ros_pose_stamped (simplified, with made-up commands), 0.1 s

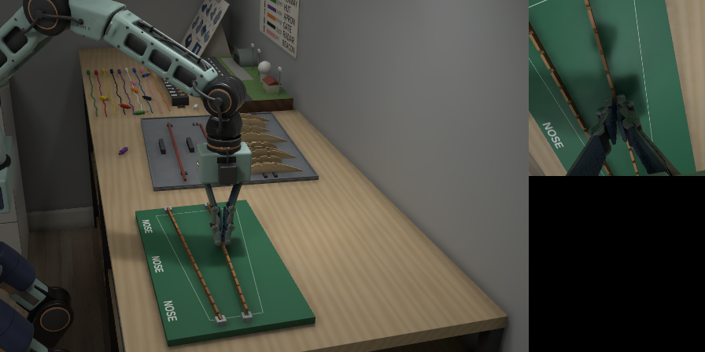R 508 -366 896, -2 -3 -100, 100 -6 -2, 3. Base. Camera 250 -1455 1537, 27 87 -42, 96 -28 3
pose: {position: {x: 0.5080, y: -0.3661, z: 0.8964}, orientation: {x: 0.726, y: 0.687, z: -0.016, w: 0.003}}
gripper: {position: 0.0029}
base: {forward: 0.0000, left: 0.0000, turn_left: 0.000}

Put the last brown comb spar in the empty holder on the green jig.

pose: {position: {x: 0.5080, y: -0.3661, z: 0.8924}, orientation: {x: 0.726, y: 0.687, z: -0.013, w: -0.001}}
gripper: {position: 0.0000}
base: {forward: 0.0000, left: -0.0002, turn_left: 0.000}
